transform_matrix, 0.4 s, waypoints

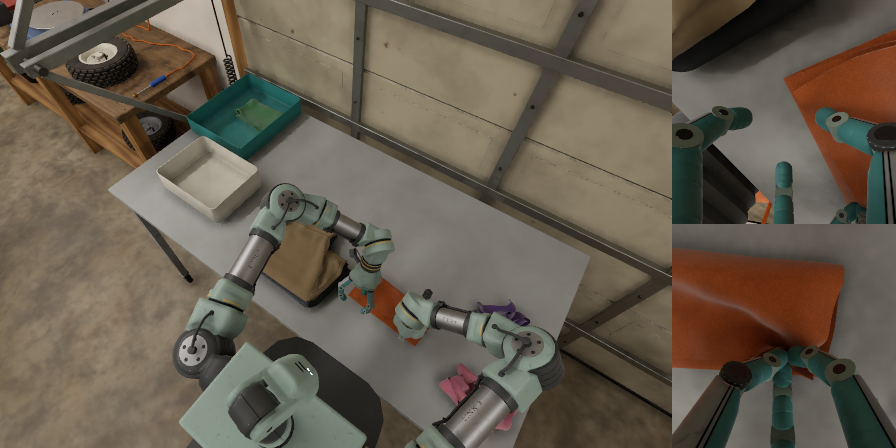R 456 -84 846, 17 0 -98, -50 -86 -9, 0, tips 0 -4 149, 9 7 149, -7 2 147. L 438 88 865, -34 0 -94, 94 -1 -34, 65, tips 0 40 147, 35 -20 147, -35 -21 147. Base. Camera 30 -130 1959, 45 33 -83, 58 -81 0
right matrix: 0.851 -0.496 0.174 0.456 -0.504 -0.864 0.001 -0.084 0.150 -0.088 -0.985 0.846; gripper: 0.000; thumb: 0.000 -0.004 0.149; index: 0.009 0.007 0.149; middle: -0.007 0.002 0.147
left matrix: 0.009 0.939 -0.344 0.438 1.000 -0.008 0.003 0.088 0.000 -0.344 -0.939 0.865; gripper: 0.065; thumb: 0.000 0.040 0.147; index: 0.035 -0.020 0.147; middle: -0.035 -0.021 0.147
base: 0.000 0.000 0.000

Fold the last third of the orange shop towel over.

right matrix: 0.856 -0.499 0.132 0.463 -0.504 -0.864 0.001 -0.084 0.113 -0.067 -0.991 0.844; thumb: 0.000 0.008 0.142; index: -0.005 -0.003 0.140; middle: 0.006 -0.003 0.140
left matrix: 0.000 0.941 -0.338 0.436 1.000 0.002 0.005 0.085 0.005 -0.338 -0.941 0.863; index: 0.035 -0.021 0.146
